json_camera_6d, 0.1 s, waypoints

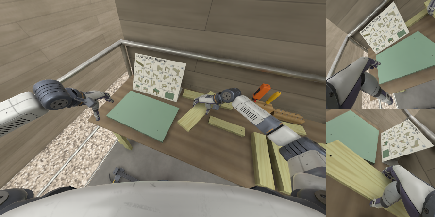R 255 4 741, 0 62 79, -72 -55 43, 82, tips 16 -1 125, 21 97 125, 4 97 125, -13 97 122, -28 93 108. L -292 2 547, 1 61 79, -26 76 -59, 96, tips 15 12 123, 21 -106 124, 4 -106 125, -13 -107 122, -28 -104 102. Base. Head 0 52. Camera 684, 0 -62 -79
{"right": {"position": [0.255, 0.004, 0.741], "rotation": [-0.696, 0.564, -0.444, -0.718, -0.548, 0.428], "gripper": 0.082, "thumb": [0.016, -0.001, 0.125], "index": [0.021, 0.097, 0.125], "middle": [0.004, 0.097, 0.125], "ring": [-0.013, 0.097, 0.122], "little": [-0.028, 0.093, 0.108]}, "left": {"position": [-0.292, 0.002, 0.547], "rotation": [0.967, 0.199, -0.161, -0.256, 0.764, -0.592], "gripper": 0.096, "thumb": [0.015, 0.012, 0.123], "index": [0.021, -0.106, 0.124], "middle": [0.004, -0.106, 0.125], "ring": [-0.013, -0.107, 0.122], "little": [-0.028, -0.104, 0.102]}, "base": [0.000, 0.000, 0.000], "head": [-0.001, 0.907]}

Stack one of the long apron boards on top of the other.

{"right": {"position": [0.269, -0.017, 0.756], "rotation": [-0.805, 0.470, -0.363, -0.594, -0.631, 0.500], "gripper": 0.068, "thumb": [0.017, 0.055, 0.114], "index": [0.020, 0.064, 0.124], "middle": [0.004, 0.080, 0.124], "ring": [-0.013, 0.087, 0.122], "little": [-0.028, 0.093, 0.108]}, "left": {"position": [-0.292, 0.001, 0.547], "rotation": [0.967, 0.199, -0.162, -0.256, 0.764, -0.592], "gripper": 0.096, "thumb": [0.015, 0.012, 0.123], "index": [0.021, -0.106, 0.124], "middle": [0.004, -0.106, 0.125], "ring": [-0.013, -0.107, 0.122], "little": [-0.028, -0.104, 0.102]}, "base": [0.000, 0.000, 0.000], "head": [-0.003, 0.907]}
